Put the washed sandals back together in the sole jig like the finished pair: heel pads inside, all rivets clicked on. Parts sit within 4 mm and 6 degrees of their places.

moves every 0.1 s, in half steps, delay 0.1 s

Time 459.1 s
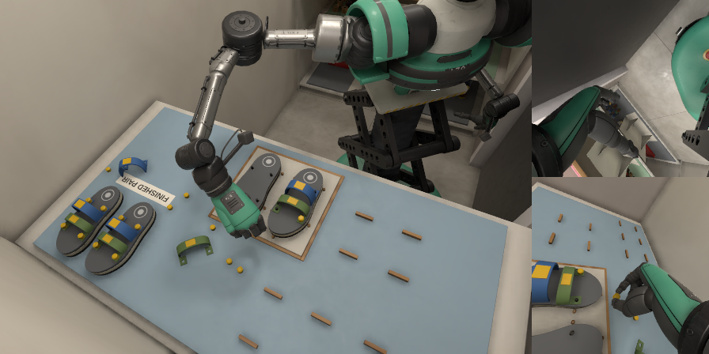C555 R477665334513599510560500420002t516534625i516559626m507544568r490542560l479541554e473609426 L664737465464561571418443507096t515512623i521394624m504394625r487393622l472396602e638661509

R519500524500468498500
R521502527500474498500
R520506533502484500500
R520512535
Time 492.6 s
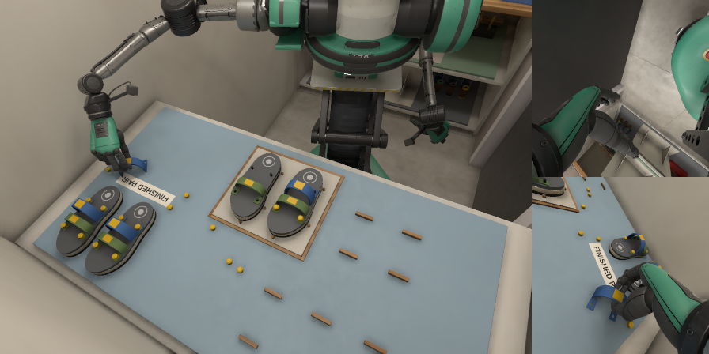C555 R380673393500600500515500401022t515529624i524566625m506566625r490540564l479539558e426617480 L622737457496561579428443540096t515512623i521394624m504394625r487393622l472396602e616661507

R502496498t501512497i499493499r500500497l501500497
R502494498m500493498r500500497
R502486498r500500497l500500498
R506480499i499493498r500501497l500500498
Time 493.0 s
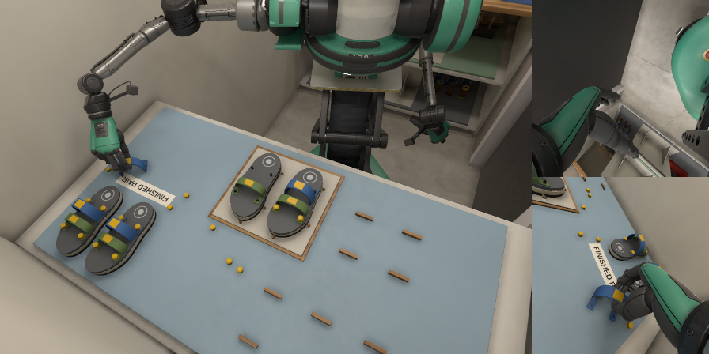C555 R380672392500600500515500401021t515529624i523565625m506565625r490540560l480539555e426617480 L622737457496561579428443540096t515512623i521394624m504394625r487393622l472396602e616661507

R516472498
R527466497t501513496r500501498l500501498
R535458496
R541454497
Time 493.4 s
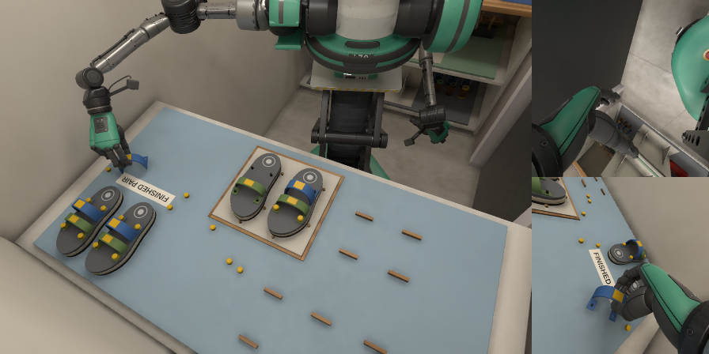C555 R384666392500600500515500401021t515529624i523565625m506565625r490541557l479540552e426615483 L622737457496561579428443540096t515512623i521394624m504394625r487393622l472396602e616661507

R551458496500502500500r499501499l500501499
R557466495500506500500
R565480494500512498500e508492531
R572490488500516498500r500502499l500501499
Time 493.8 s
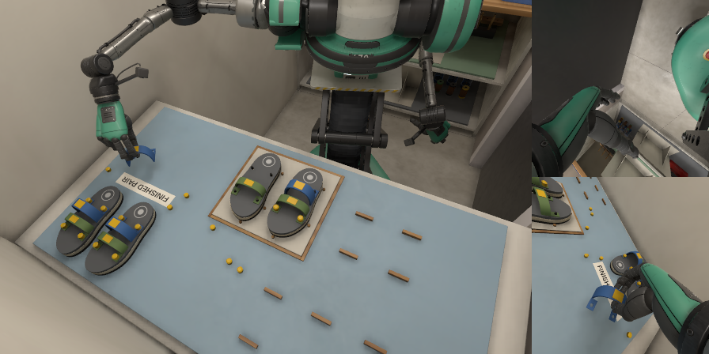C555 R395658391499600500512500401021t515529624i523565625m506565625r490542556l478541551e428613490 L622737457496561579428443540096t515512623i521394624m504394625r487393622l472396602e616661507

R576494485498518498500
R578496485500518500500
R578496485500518500500
R576498485500518498500
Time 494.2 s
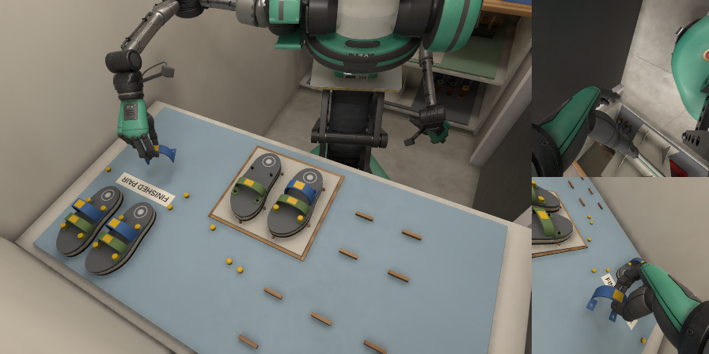C555 R411657388499600500499500400021t515529624i523565625m506565625r490543556l478542551e429610494 L622737457496561579428443540096t515512623i521394624m504394625r487393622l472396602e616661507

R576500485500518498500
R576500485500518500500
R578498485500518500500
R576496487500518498500
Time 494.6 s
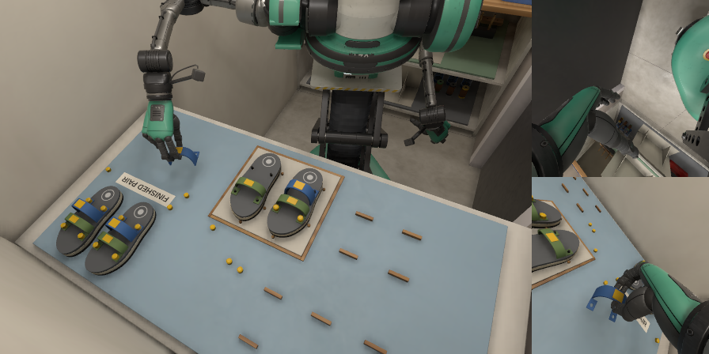C555 R428657385499600500486500401021t515529624i523565625m506565625r490543556l478542551e429610493 L622737457496561579428443540096t515512623i521394624m504394625r487393622l472396602e616661507

R576496487500518498500
R578496487500518500500
R578494489500518500500
R576494489500518500500
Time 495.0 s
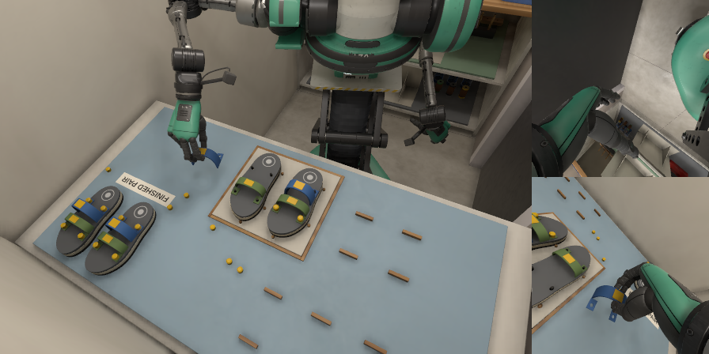C555 R444656382500600500472500404021t515529624i523565625m506565625r490543556l478542551e427612487 L622737457496561579428443540096t515512623i521394624m504394625r487393622l472396602e616661507

R574496487500518500500
R574498487500518500500
R566500486500516500500
R556502483500514500500
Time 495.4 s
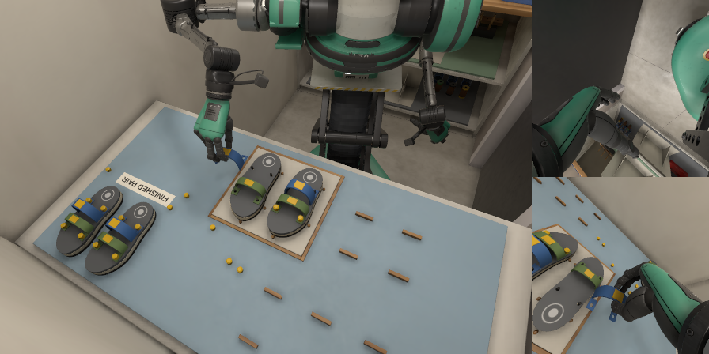C555 R460656379500600499460499408021t515529624i523565625m506565625r490543556l478542551e425618473 L622737457496561579428443540096t515512623i521394624m504394625r487393622l472396602e616661507

R545506481502510498500
R537512480502506498500
R528516481502506500500e503516454
R526516485500506502500
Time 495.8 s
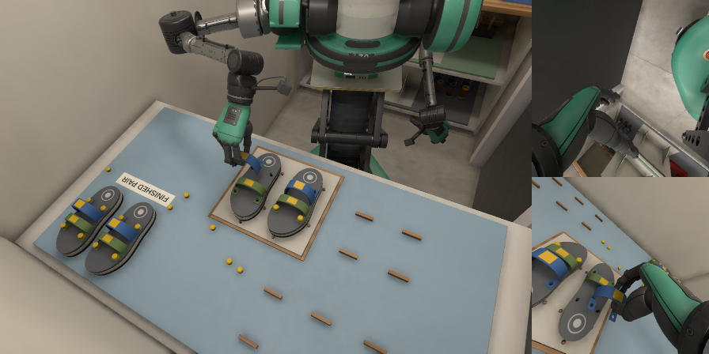C555 R469657375500600500454500411021t515529624i523565625m506565625r490543556l478542551e426624461 L622737457496561579428443540096t515512623i521394624m504394625r487393622l472396602e616661507

R524512489500504500500
R519510492500502500500
R509504495500502500500
R502500498
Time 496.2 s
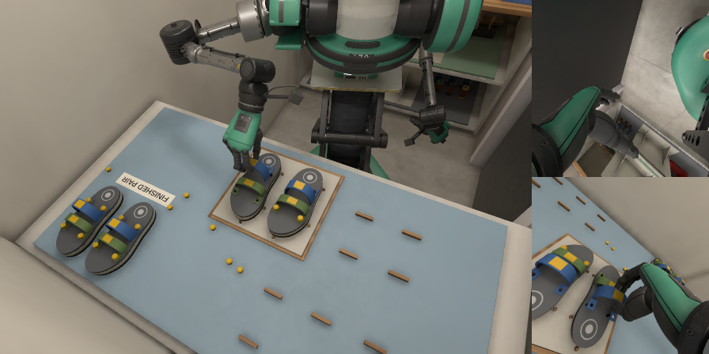C555 R474660373500600500451500413021t515529624i523565625m506565625r490543556l478542551e427626455 L622737457496561579428443540096t515512623i521394624m504394625r487393622l472396602e616661507

hold
hold
R500502500
R500504500498500502500
R502508500
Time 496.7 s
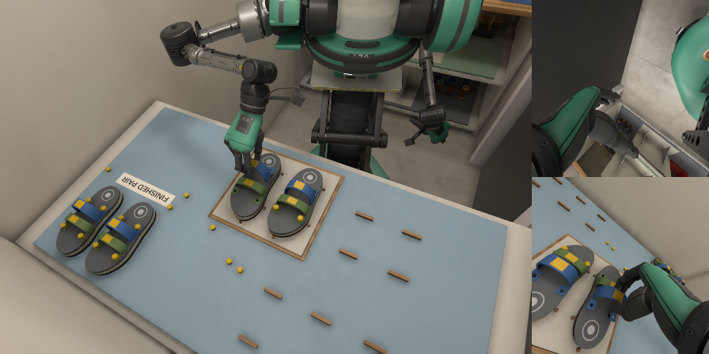C555 R473660373499600500450499413021t515529624i523565625m506565625r490543556l478542551e427626455 L622737457496561579428443540096t515512623i521394624m504394625r487393622l472396602e616661507

R502510500498500502500
R502510498498498502500
R500506500
R500502500500500502500
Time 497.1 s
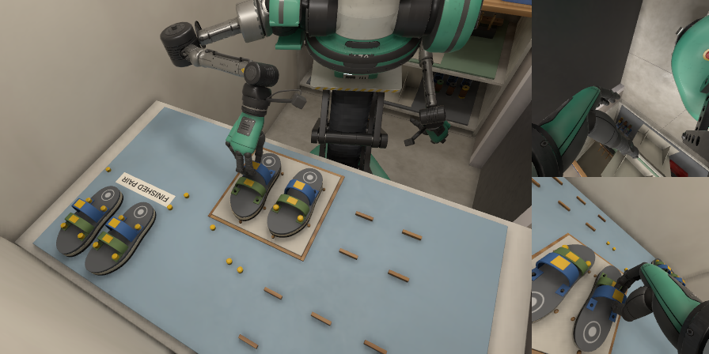C555 R474662373498600498451498413021t515529624i523565625m506565625r490543556l478542551e427626456 L622737457496561579428443540096t515512623i521394624m504394625r487393622l472396602e616661507

R500500500
R500500500
Rt501513497i500495499m499493497
hold
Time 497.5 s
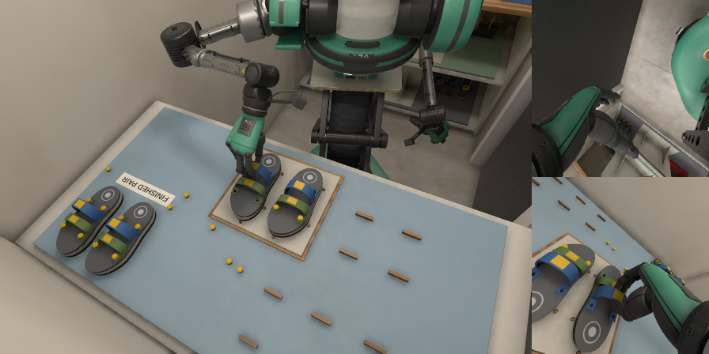C555 R474662373498600498451497413021t515529624i523565625m506565625r490543556l478542551e427626455 L622737457496561579428443540096t515512623i521394624m504394625r487393622l472396602e616661507

hold
R498502500
hold
hold
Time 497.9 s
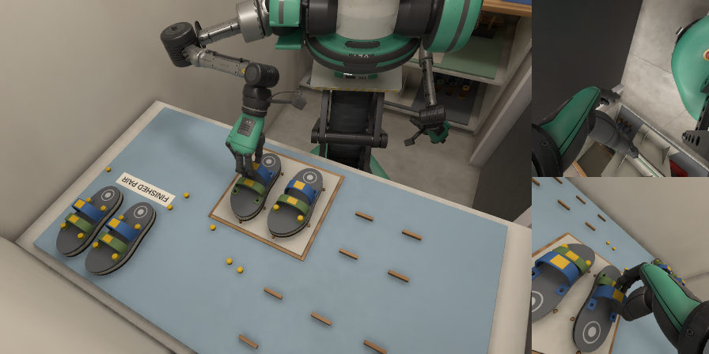C555 R473663373498600498451498413021t515529624i524565626m506565625r490543556l478542551e427627456 L622737457496561579428443540096t515512623i521394624m504394625r487393622l472396602e616661507

hold
R500500502
R500502502
R500504500
R500504500
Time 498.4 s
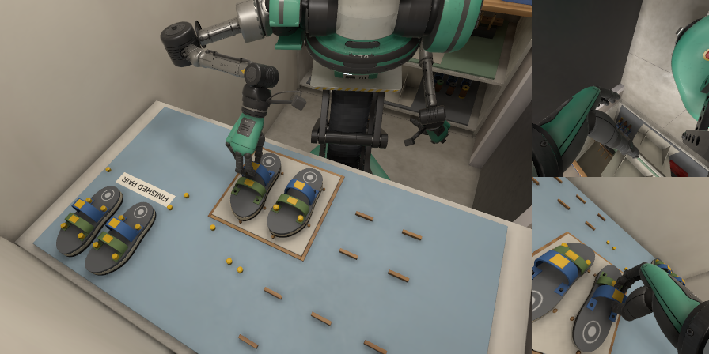C555 R473663373498600498451497413021t515529624i524565626m506565625r490543556l478542551e427627456 L622737457496561579428443540096t515512623i521394624m504394625r487393622l472396602e616661507

hold
hold
hold
R500504500
R500506500
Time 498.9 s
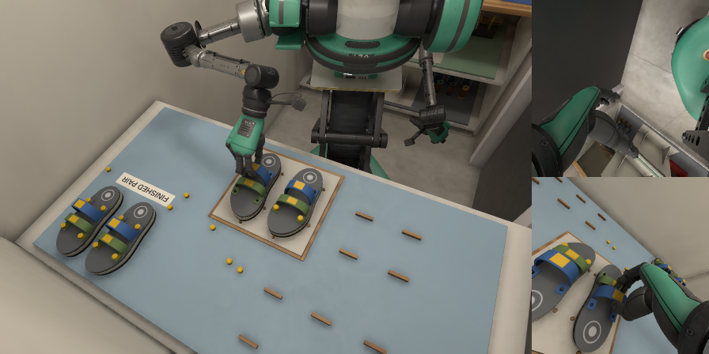C555 R473664373498600498451497413021t515529624i524565626m506565625r490543556l478542551e427627456 L622737457496561579428443540096t515512623i521394624m504394625r487393622l472396602e616661507

R502506500
R502506500
hold
hold
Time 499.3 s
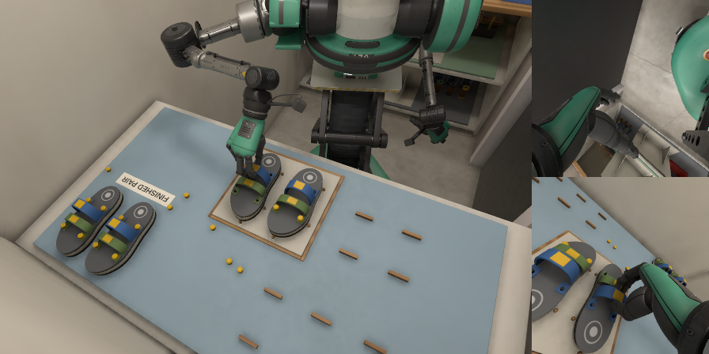C555 R474665373498600498451497413021t515529624i524565626m506565625r490543556l478542551e427627456 L622737457496561579428443540096t515512623i521394624m504394625r487393622l472396602e616661507

Rt501510497m500495498
Rt500503499i500498499m500498499
Rt500499500i500501500m500501500
Rt500499500i500502500m500501500
Rt500498500i500502500m500502500
Rt500498500i500502500m500502500
Rt500496500i500504500m500504500
Rm500503500r500499502l500499501
Rr500496504l501498505
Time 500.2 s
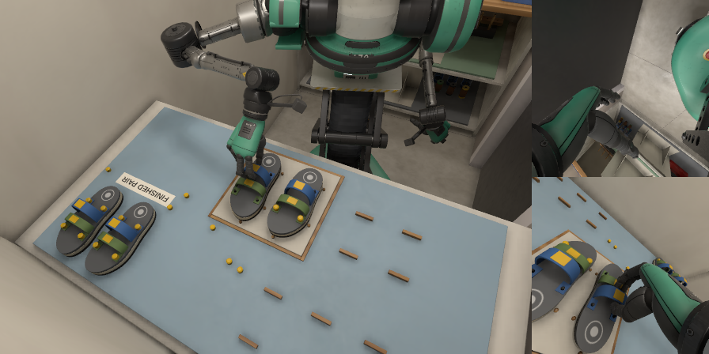C555 R474665373498600498451497413030t515525624i524570625m506570625r490543556l478542551e427627456 L622737457496561579428443540096t515512623i521394624m504394625r487393622l472396602e616661507

Rr500499505l500499504
Rt500497500i500502500m500503500r500499503l501498504
Rt500496500i500503500r500501505l501499504
Rl501499504
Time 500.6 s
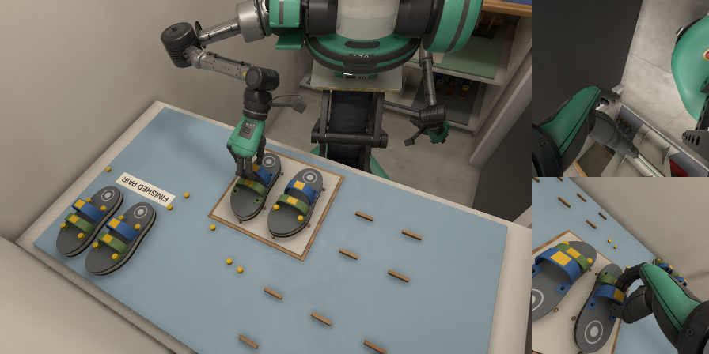C555 R474665373498600498451497413035t514522624i524572625m506572625r490541561l478539556e427627456 L622737457496561579428443540096t515512623i521394624m504394625r487393622l472396602e616661507

Rm500501500
Rr500500502l500500502
hold
Rr500499501
Rr500499501
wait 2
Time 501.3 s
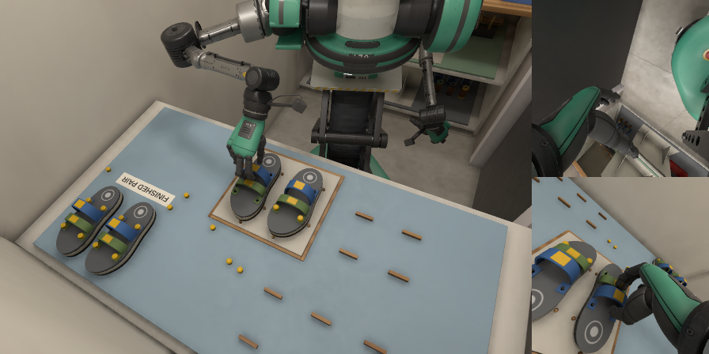C555 R474665373498600498451497413040t514519624i524574625m506574625r490540566l479539560e427627456 L622737457496561579428443540096t515512623i521394624m504394625r487393622l472396602e616661507

R502492500
R502482500
R498476496500498500500
R491476491500494498500
R484480484500484496500
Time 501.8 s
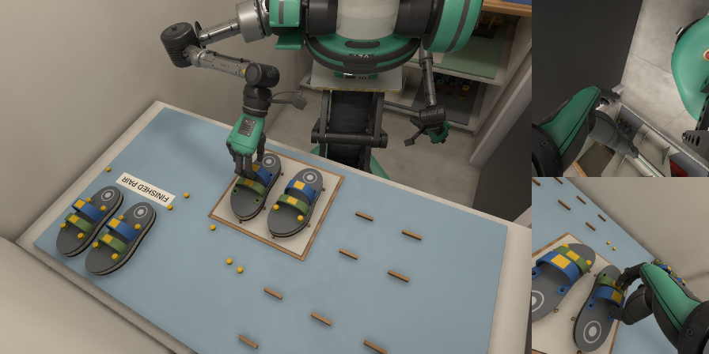C555 R473662372498600498452498412040t514519624i524574625m506574625r490540566l479539560e427626456 L622737457496561579428443540096t515512623i521394624m504394625r487393622l472396602e616661507

R477488477500474496500
R473494475501468494500
R473498473499468494500
R471496472499468494500
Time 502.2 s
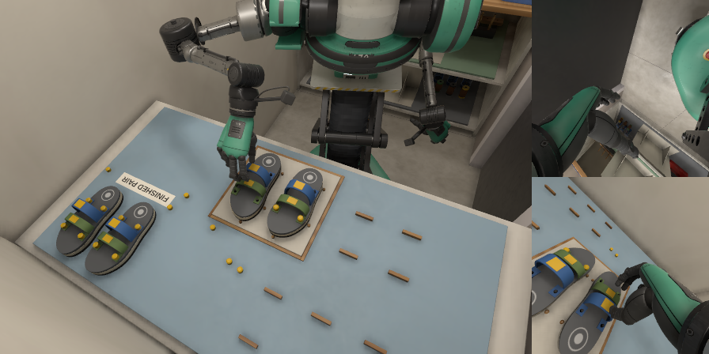C555 R469659368502600499470500405040t514519624i524574625m506574625r490540566l479539560e426624461 L622737457496561579428443540096t515512623i521394624m504394625r487393622l472396602e616661507

R469496470499468494500
R469496470499468494500
R471498470499470494500
R472502468499470494500
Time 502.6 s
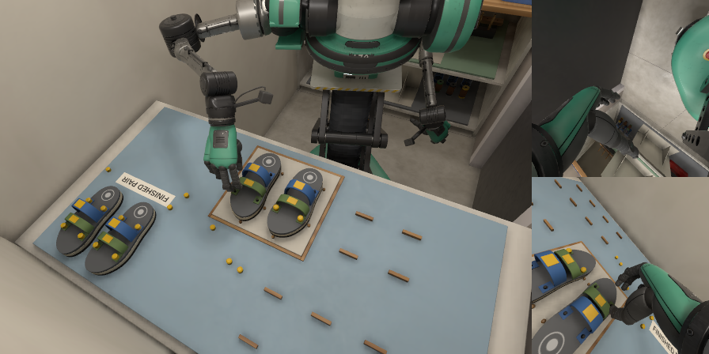C555 R463659361506600500493500400040t514519624i524574625m506574625r490540566l479539560e425624462 L622737457496561579428443540096t515512623i521394624m504394625r487393622l472396602e616661507

R472506468499468494500
R470510468500468496500
R470514468500468496500
R472518468500468496500
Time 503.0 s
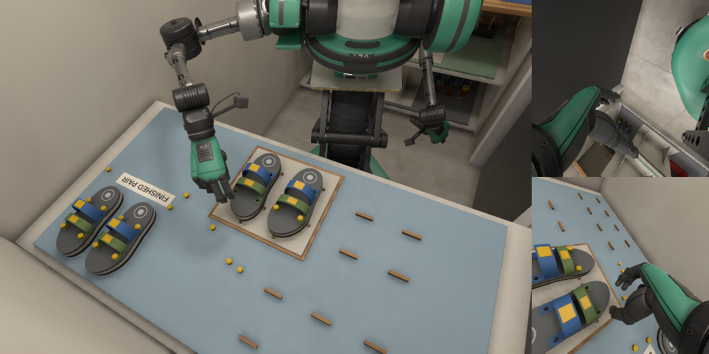C555 R456660354510599502516501401040t514519624i524574625m506574625r490540566l479539560e426626457 L622737457496561579428443540096t515512623i521394624m504394625r487393622l472396602e616661507

R470518468500468496500
R472516468500468496500e513510455
R474514467500470496500e516508450
R472516468500470496500
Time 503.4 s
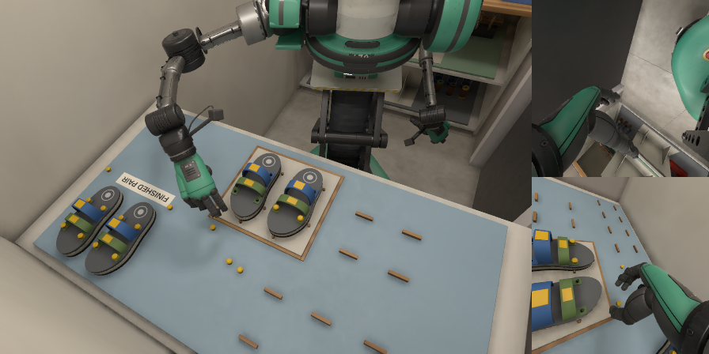C555 R450664348513599506539500408040t514519624i524574625m506574625r490540566l479539560e429629447 L622737457496561579428443540096t515512623i521394624m504394625r487393622l472396602e616661507

R471520472502470496500
R475512477500474496500
R484510484500482498500
R493504491500490500500
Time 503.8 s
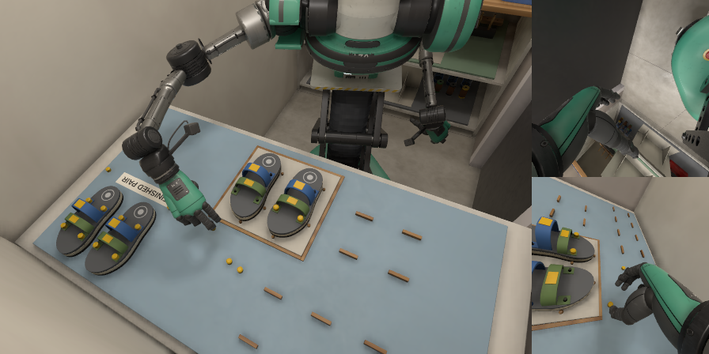C555 R445667342515598509557499418040t514519624i524574625m506574625r490540566l479539560e434631437 L622737457496561579428443540096t515512623i521394624m504394625r487393622l472396602e616661507

hold
hold
hold
hold
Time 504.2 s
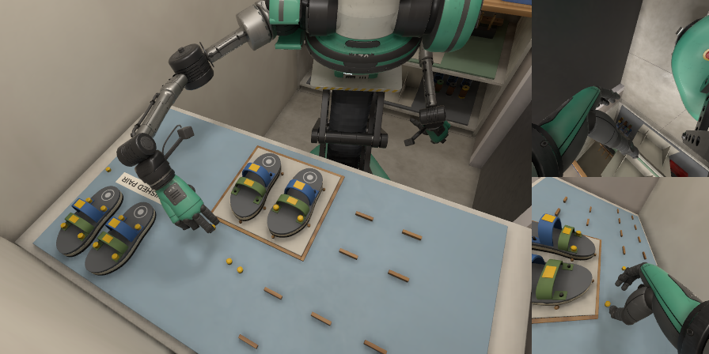C555 R444668341514599510559500419040t514519624i524574625m506574625r490540566l479539560e435631436 L622737457496561579428443540096t515512623i521394624m504394625r487393622l472396602e616661507

hold
Rt501497501i499505501m500496498
Rt501487502i497515502m499483488
Rt500477501i494524500m499471468
Rt500474498i493524497m500476459
Rt500481497i494516496m501489465
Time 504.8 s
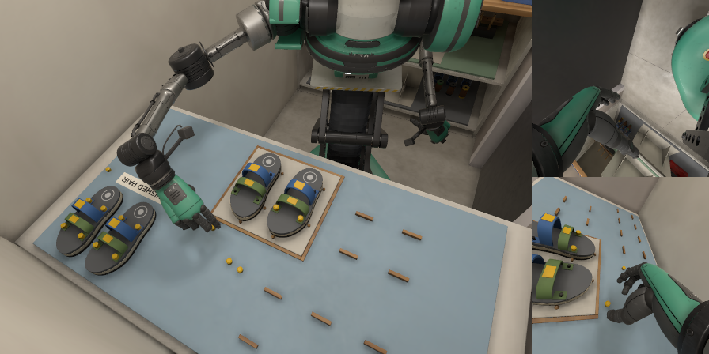C555 R444668341514599510559500419055t515501626i520594627m505549601r490540566l479539560e434631436 L622737457496561579428443540096t515512623i521394624m504394625r487393622l472396602e616661507

Rm501497485
Rm501499494
Rm500500497
Rm500501497
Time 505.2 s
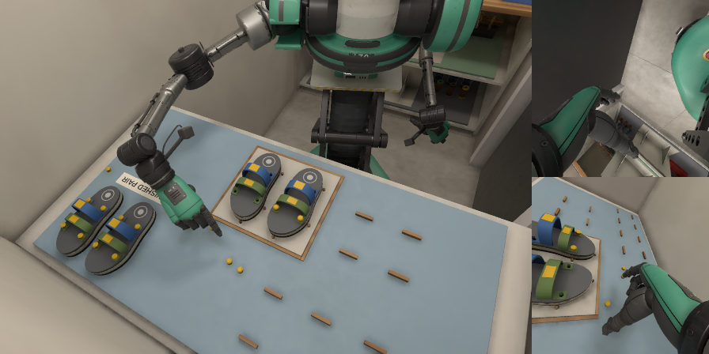C555 R444668341514599510559500419071t515488623i515606623m506543577r490540566l479539560e434631436 L622737457496561579428443540096t515512623i521394624m504394625r487393622l472396602e616661507

Rt500504501i500496501
R500502500
R498508500t500506501i500494501
R500514500t500507501i500492501
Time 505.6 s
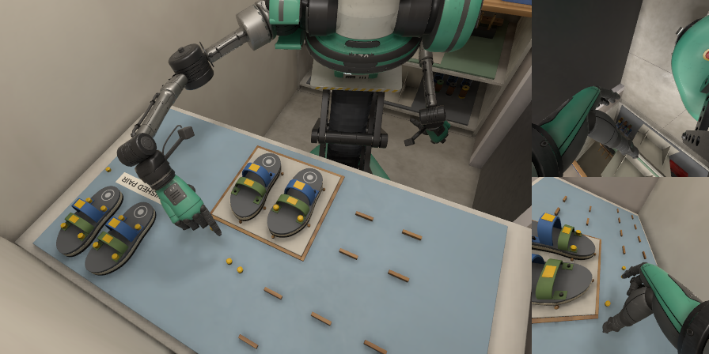C555 R444669341514599510559500419065t515492624i515601625m506544574r490540566l479539560e435631436 L622737457496561579428443540096t515512623i521394624m504394625r487393622l472396602e616661507

R502516502t500508501i500492501
R502518502t500511500i500493500
R500518500t500511500i500493500
R500520500t500510499i500489500
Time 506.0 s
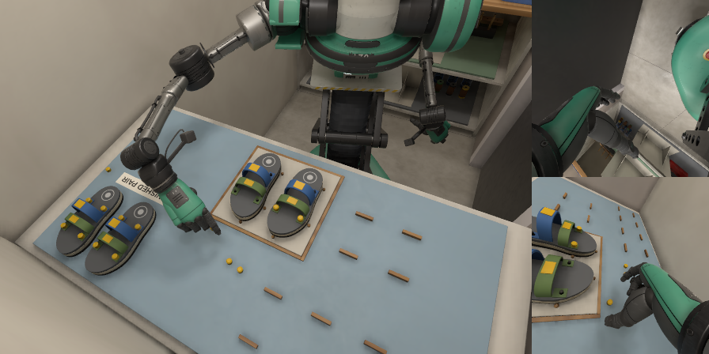C555 R444672342514599510559500419047t515505625i515591625m506544574r490540566l479539560e435633436 L622737457496561579428443540096t515512623i521394624m504394625r487393622l472396602e616661507

R500520500t500510500i500487500
R500520500t500511500i500487500
R498520500t500511500i500488500
R498516500t500509500i500488500
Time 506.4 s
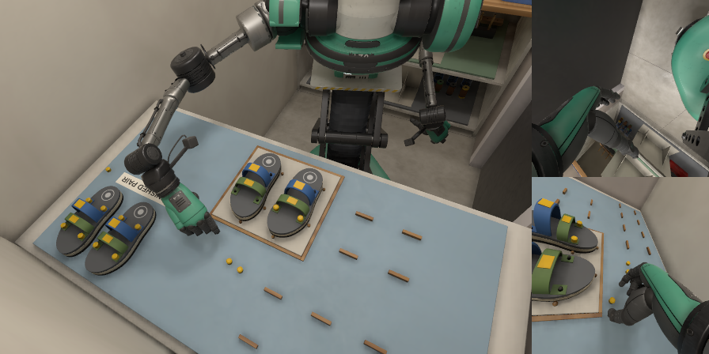C555 R444677342514599510559500419027t515517625i515575625m506544574r490540566l479539560e435634436 L622737457496561579428443540096t515512623i521394624m504394625r487393622l472396602e616661507

R500510500t500508500i500495500
R500504500t500502500i500495500
Rt500503500
Ri500498500
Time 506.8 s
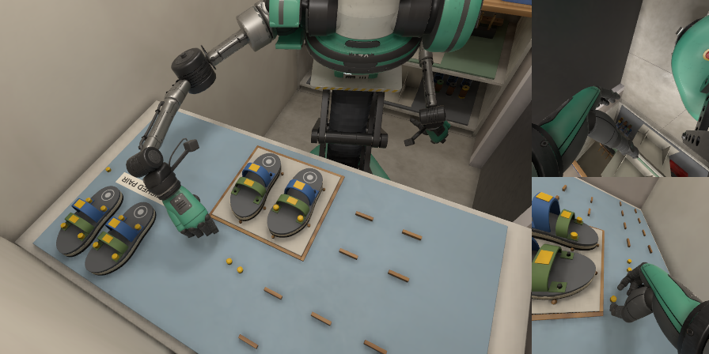C555 R444678342514599510559500419017t515523625i515568625m506544574r490540566l479539560e435635436 L622737457496561579428443540096t515512623i521394624m504394625r487393622l472396602e616661507

Rt500507499i500494499m500500499r500500499l500500499
Rt500503500i499500500m501500500r499500500l500500499
R500504500t500501500m500500501r500500501l501500500
R500508500m500500501r500500501l500500501
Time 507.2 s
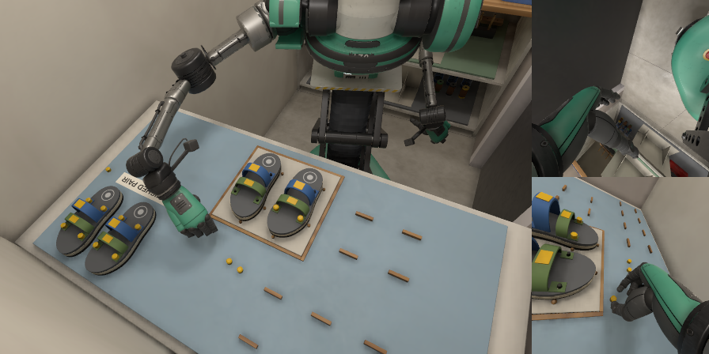C555 R444679342514599510559500419012t515528624i515566625m507544574r490540566l479539559e435635436 L622737457496561579428443540096t515512623i521394624m504394625r487393622l472396602e616661507

R500514502
R500516502
R500516500
R500514498
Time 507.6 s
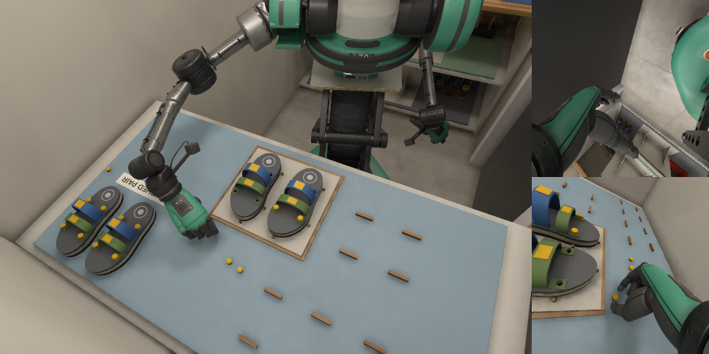C555 R444682342514599510559500419013t515527624i515567625m506544575r490540567l479539560e435636436 L622737457496561579428443540096t515512623i521394624m504394625r487393622l472396602e616661507

R500510500
R500506500
hold
hold
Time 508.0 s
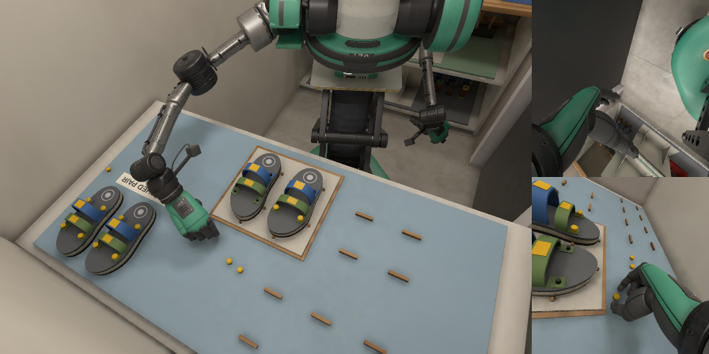C555 R444683342514599510559500419013t515527624i515567625m506544575r490540567l479539560e436637436 L622737457496561579428443540096t515512623i521394624m504394625r487393622l472396602e616661507

R500504500t500502500i500498500
Rt500505499i501495499m500500499r500500499l500500499
R502504502t501510498i502490498m500500497r500500497l501500497
Rt501514496i502487496
R502504500t500498501i499503501m500500501r500500501l500500501
Rt499494502i498506502l500500502
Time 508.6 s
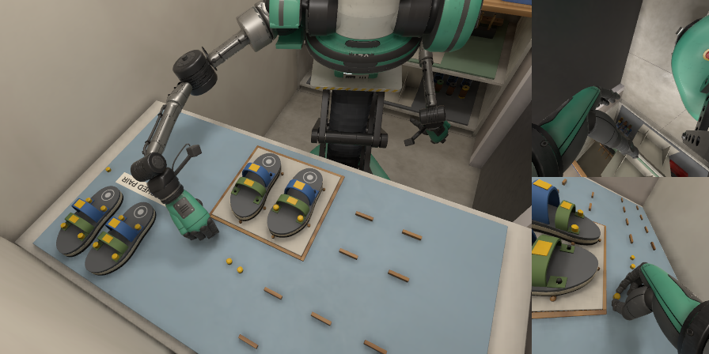C555 R444683342514599510559500419002t516534623i516559624m507544572r490540564l479539558e436637437 L622737457496561579428443540096t515512623i521394624m504394625r487393622l472396602e616661507

Rt499493502i499507502
Ri499505501
Rt499494501i499505500
Rt500499501i500499500
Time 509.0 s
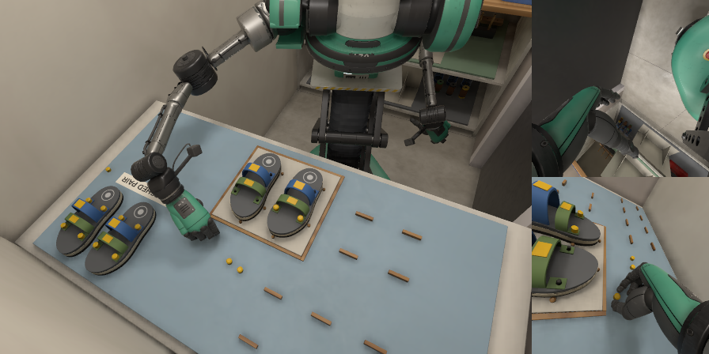C555 R444683342514599510559500419009t515530624i515565626m507544574r490540566l479539560e436637436 L622737457496561579428443540096t515512623i521394624m504394625r487393622l472396602e616661507

Rt500504500i501495500
Rt500505500
Rt500506500i501494500
Ri500494500
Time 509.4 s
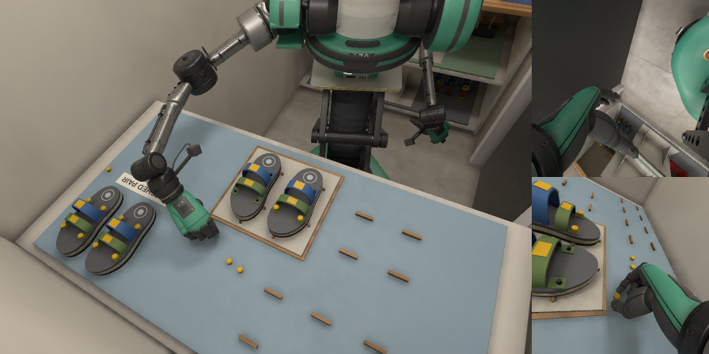C555 R444683342514599510559500419005t515532625i516561626m507544574r490540566l479539560e435637437 L622737457496561579428443540096t515512623i521394624m504394625r487393622l472396602e616661507

Rt499506500i500494500
Rt500505498i501496498m500500499r500500499
Rt500509497i501493497m500500497r500500497l500500498
R500500500
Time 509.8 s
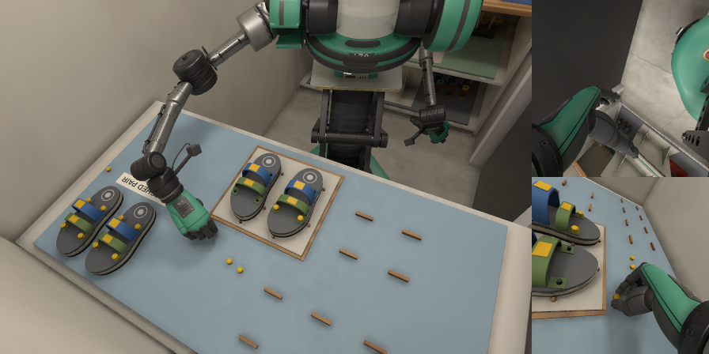C555 R444683342514599510559500419003t515533625i516558626m507544574r490540566l479539560e435637437 L622737457496561579428443540096t515512623i521394624m504394625r487393622l472396602e616661507

R502492500t500511497i501492498m500500497r500500497l501500497
R502484500m500500497r500500497
R500480500t501508498i501494498m500500497r500500497l501500498
R498486500t501507498i501494498m500500497l500500498
